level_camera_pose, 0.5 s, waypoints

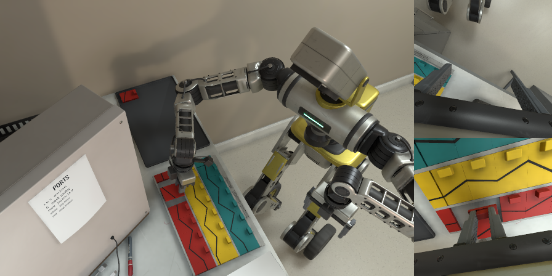R -84 1118 645, -12 99 -6, 41 0 -91, 21. L 339 979 460, 0 100 0, 69 0 -72, 110. Base. Camera 1176, 1 80 61, 100 -1 0
R479779411488599494541500409021 L585745365500600500569500428110 B500500500

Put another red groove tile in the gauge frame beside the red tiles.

R479781410488599494540500409000
